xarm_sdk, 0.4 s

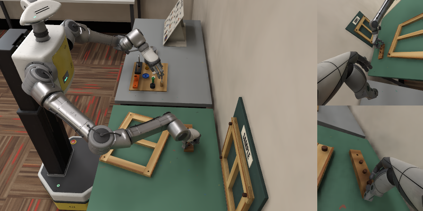R 788 -250 24, 0 0 -100, 75 66 0, 8, tips 17 33 122, 18 68 124, 7 47 80, -11 43 71. L 596 113 219, 30 7 -95, -62 78 -14, 63, tips 12 -11 134, 26 -91 136, 7 -90 135, -11 -43 71. Base. Camera 656 -1121 1137, -3 72 -69, 100 4 1
right.set_servo_cartesian([787.9, -250.0, 24.3, -179.9, -0.1, 131.4])
right.set_gripper_position(68)
right.move_thumb(16.8, 33.2, 122.5)
right.move_index(18.3, 68.3, 123.9)
right.move_middle(7.1, 46.9, 79.9)
right.move_ring(-10.8, 43.2, 70.8)
left.set_servo_cartesian([596.2, 113.0, 218.5, -171.8, 16.1, -139.3])
left.set_gripper_position(519)
left.move_thumb(12.2, -11.2, 133.6)
left.move_index(25.6, -90.8, 135.6)
left.move_middle(6.9, -90.5, 135.2)
left.move_ring(-10.6, -43.4, 71.0)
base.move(0.0, 0.0, 0.0)

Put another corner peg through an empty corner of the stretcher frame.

right.set_servo_cartesian([788.2, -250.2, 23.7, -180.0, 0.0, 131.5])
right.set_gripper_position(0)
right.move_thumb(17.9, 39.7, 122.5)
right.move_index(18.3, 63.2, 123.8)
right.move_middle(7.1, 47.0, 80.1)
right.move_ring(-10.8, 43.2, 70.5)
left.set_servo_cartesian([596.2, 112.9, 218.6, -171.8, 16.2, -139.4])
left.set_gripper_position(521)
left.move_thumb(11.9, -11.7, 133.5)
left.move_index(25.6, -91.0, 135.6)
left.move_middle(6.9, -90.6, 135.3)
left.move_ring(-10.6, -43.5, 70.7)
base.move(0.0, -0.1, 0.0)
